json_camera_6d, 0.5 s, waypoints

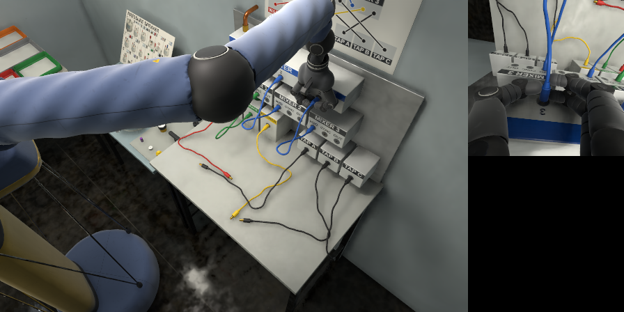R 260 -167 1109, 13 52 85, -78 -47 41, 8, tips 0 -17 158, 15 13 160, -15 14 159. Base. Camera 1961, -6 -60 -80
{"arm": {"position": [0.260, -0.167, 1.109], "rotation": [-0.607, 0.716, -0.344, -0.784, -0.469, 0.408], "gripper": 0.008, "thumb": [0.000, -0.017, 0.158], "index": [0.015, 0.013, 0.160], "middle": [-0.015, 0.014, 0.159]}, "base": [0.000, 0.000, 0.000]}

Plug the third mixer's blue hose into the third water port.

{"arm": {"position": [0.260, -0.167, 1.109], "rotation": [-0.608, 0.714, -0.348, -0.784, -0.468, 0.408], "gripper": 0.018, "thumb": [0.000, -0.021, 0.159], "index": [0.015, 0.020, 0.160], "middle": [-0.015, 0.020, 0.161]}, "base": [0.000, 0.000, 0.000]}
